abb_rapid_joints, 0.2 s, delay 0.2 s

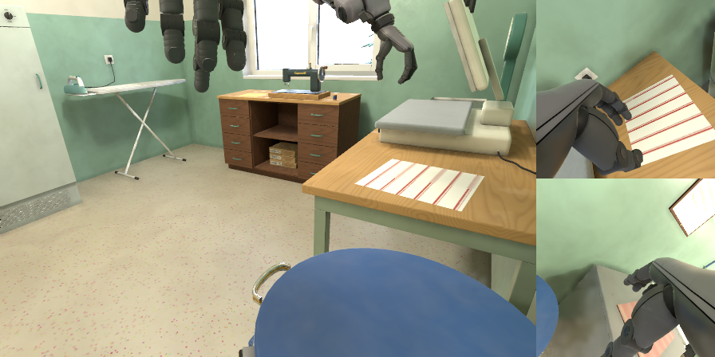R joints 41 -7 47 154 40 -160, 732 -116 1123, 22 -13 -97, 97 -11 23, 96, tips 15 -12 123, 26 105 124, 5 106 125, -16 106 122, -40 102 103. L joints -29 47 99 20 -46 51, 323 541 1051, -12 -8 -99, -86 -50 14, 45, tips 15 -18 124, 23 -78 126, 5 -79 125, -14 -80 122, -35 -80 110. Torso joints 770. Base. Camera 1012 -196 1136, -83 40 -38, 44 90 -4
T_ROB_R: MoveAbsJ [41.0,-7.1,46.6,153.6,40.5,-159.9], vmax, fine, tool0;
T_ROB_R: g_MoveTo 96.0;
T_ROB_R: Set_thumb [15.0,-12.0,123.1];
T_ROB_R: Set_index [25.9,105.4,124.4];
T_ROB_R: Set_middle [5.0,106.3,125.3];
T_ROB_R: Set_ring [-16.1,106.2,121.7];
T_ROB_R: Set_little [-39.7,102.0,103.2];
T_ROB_L: MoveAbsJ [-28.9,47.3,99.3,20.4,-46.2,51.0], vmax, fine, tool0;
T_ROB_L: g_MoveTo 45.5;
T_ROB_L: Set_thumb [15.2,-17.8,124.1];
T_ROB_L: Set_index [23.3,-77.8,125.5];
T_ROB_L: Set_middle [5.0,-78.7,125.1];
T_ROB_L: Set_ring [-13.7,-80.0,121.7];
T_ROB_L: Set_little [-35.0,-80.2,109.6];
Set_torso [769.6];
Set_base [0.0,0.0,0.0];

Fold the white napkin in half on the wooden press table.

T_ROB_R: MoveAbsJ [41.1,-7.1,46.2,153.3,40.2,-159.6], vmax, fine, tool0;
T_ROB_L: MoveAbsJ [-28.9,47.1,99.3,20.2,-46.2,50.8], vmax, fine, tool0;
T_ROB_L: g_MoveTo 49.9;
T_ROB_L: Set_thumb [15.3,-14.2,124.5];
T_ROB_L: Set_index [23.2,-79.0,125.2];
T_ROB_L: Set_middle [5.0,-79.8,124.8];
T_ROB_L: Set_ring [-14.2,-80.2,121.7];
T_ROB_L: Set_little [-34.8,-80.1,109.7];
Set_base [0.1,0.0,0.0];
